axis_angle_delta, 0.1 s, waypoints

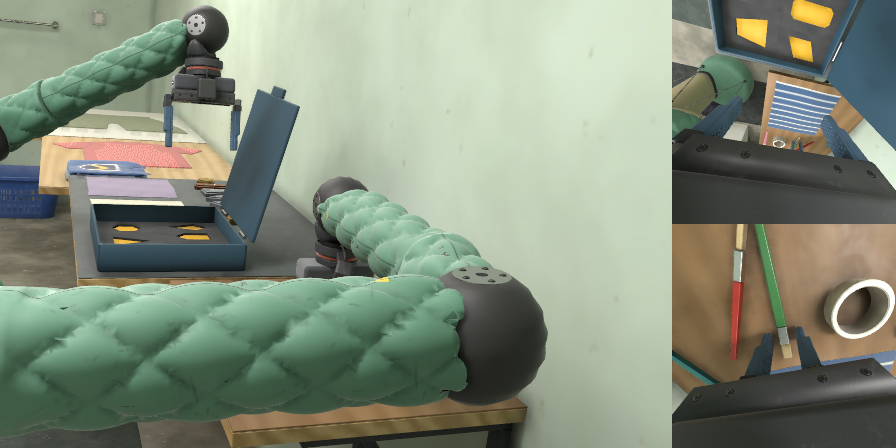R 705 139 22, 0 0 -100, -100 9 0, 31. L 597 536 252, -2 -21 -98, 100 -9 0, 110. Camera 215 -846 476, 43 87 -24, 90 -41 11

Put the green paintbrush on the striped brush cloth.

right position: 0.2 -0.1 -0.6; rotation: 0.40 0.20 -0.89 0.5; gripper: 3.0
left position: 0.1 0.0 0.0
